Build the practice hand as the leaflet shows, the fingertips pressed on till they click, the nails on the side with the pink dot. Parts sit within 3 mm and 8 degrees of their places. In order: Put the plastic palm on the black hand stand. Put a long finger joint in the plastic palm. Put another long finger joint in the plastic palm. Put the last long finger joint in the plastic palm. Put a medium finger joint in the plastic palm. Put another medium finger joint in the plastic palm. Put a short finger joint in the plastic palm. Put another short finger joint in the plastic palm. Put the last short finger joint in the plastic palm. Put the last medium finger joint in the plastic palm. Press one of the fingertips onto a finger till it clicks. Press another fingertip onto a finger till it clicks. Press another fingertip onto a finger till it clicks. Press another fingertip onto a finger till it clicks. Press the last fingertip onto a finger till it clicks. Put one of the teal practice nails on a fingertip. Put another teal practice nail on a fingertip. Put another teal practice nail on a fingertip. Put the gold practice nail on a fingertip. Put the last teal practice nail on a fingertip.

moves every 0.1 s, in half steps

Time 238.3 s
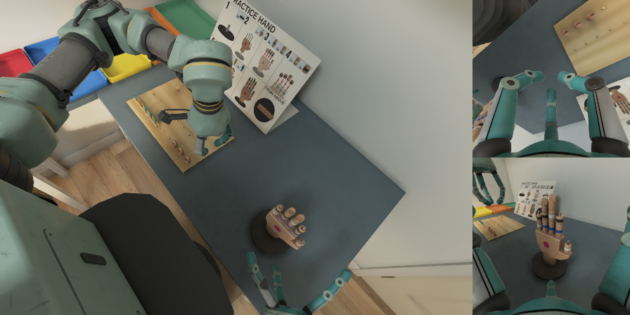C562 R541628258515500599586550487142t500391627i596555629m404555629e515634132 L490623326501600499436501577027t500521646i518489646m481490647e435577364

L412544565500502502500
L412544563
L414548561502502500500
L421552555502502500500
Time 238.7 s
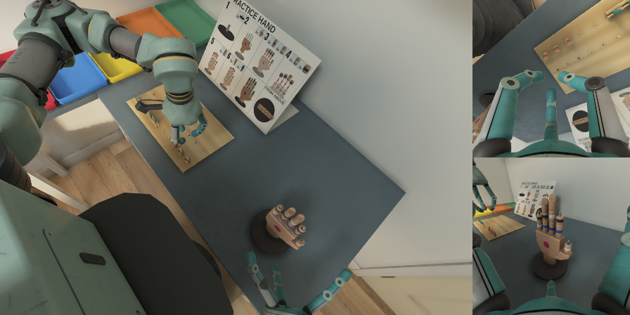C562 R541628258515500599586550487142t500391627i596555629m404555629e515634132 L474632338501600500437501577027t500521646i518489646m481490647e411580364

L431556550
L446562539500502500500
L458564528
L471560516
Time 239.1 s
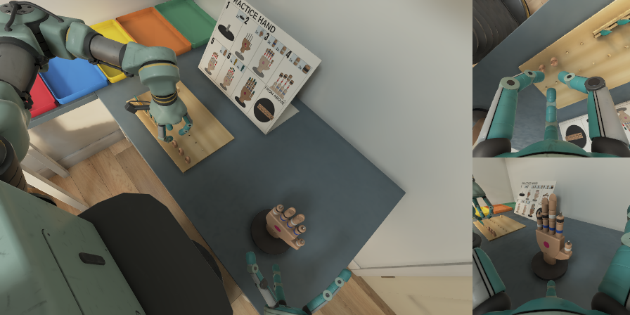C562 R541628258515500599586550487142t500391627i596555629m404555629e515634132 L464644345500600499438501578027t500521646i518489646m481490647e396582361

L481552509
L492544502
L498534500
L502524498
